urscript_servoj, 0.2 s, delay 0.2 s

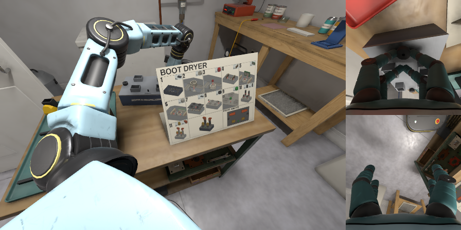R joints -11 131 25 120 -49 79 129, 381 -260 184, 0 0 -100, 0 100 0, 112, tips 19 -66 131, 19 66 131, -19 66 131, -19 -66 131. L joints -59 135 43 62 -71 90 -140, 532 458 98, -15 21 -97, -83 -55 0, 21, tips 19 19 130, 19 -19 130, -19 -6 128, -19 5 129. Torso joints 574. Base. Head 42 48. Camera 111 53 473, 49 45 -75, 67 -74 0
servoj([-0.1857, 2.2920, 0.4432, 2.0874, -0.8623, 1.3771, 2.2516]) # right
rq_move(0) # right
set_thumb([0.019, -0.066, 0.131]) # right
set_index([0.019, 0.066, 0.131]) # right
set_middle([-0.019, 0.066, 0.131]) # right
set_ring([-0.019, -0.066, 0.131]) # right
servoj([-1.0366, 2.3571, 0.7497, 1.0865, -1.2412, 1.5668, -2.4400]) # left
rq_move(206) # left
set_thumb([0.019, 0.019, 0.130]) # left
set_index([0.019, -0.019, 0.130]) # left
set_middle([-0.019, -0.006, 0.128]) # left
set_ring([-0.019, 0.005, 0.129]) # left
set_torso([0.574])
set_base([0.000, 0.000, 0.0000])
set_head([0.7343, 0.8388])

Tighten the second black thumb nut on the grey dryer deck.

servoj([-0.9942, 2.3138, 0.7419, 1.1819, -1.3100, 1.5014, -2.7030]) # left
rq_move(239) # left
set_thumb([0.019, 0.008, 0.126]) # left
set_index([0.017, 0.000, 0.123]) # left
set_middle([-0.019, 0.007, 0.122]) # left
set_ring([-0.019, -0.008, 0.122]) # left
set_base([0.000, 0.000, -0.0001])
